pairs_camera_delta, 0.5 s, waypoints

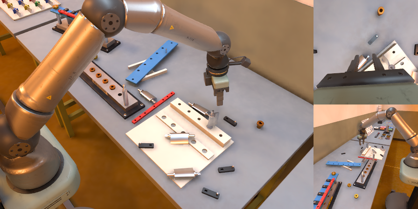R 218 -25 978, 16 69 70, 6 70 -71, 40. Camera 782, -1 -70 -72

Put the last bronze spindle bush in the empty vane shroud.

position x=+145 y=+48 z=-37 rotation rx=+0.9 ry=+6.8 rz=+2.7
